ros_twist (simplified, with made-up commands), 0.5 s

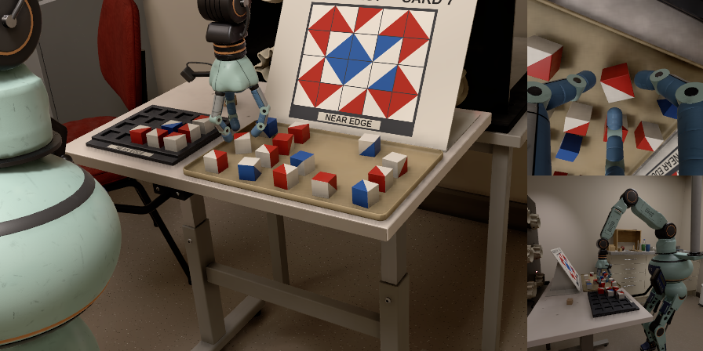R 477 3 771, 0 0 -100, 99 -16 0, 45, tips 0 -30 147, 26 16 147, -27 15 147. Base. Camera -538 -780 1312, 72 52 -45, 55 -83 -9

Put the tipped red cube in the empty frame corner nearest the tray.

twist: {linear: {x: 0.000, y: 0.000, z: -0.026}, angular: {x: 0.00, y: 0.00, z: 0.01}}
gripper: {position: 0.042}
thumb: {thumb_x: 0.000, thumb_y: 0.005, thumb_z: 0.000}
index: {index_x: -0.003, index_y: -0.002, index_z: 0.001}
middle: {middle_x: 0.004, middle_y: -0.003, middle_z: 0.001}
cmd_vel: {linear: {x: 0.000, y: 0.000}, angular: {z: 0.000}}
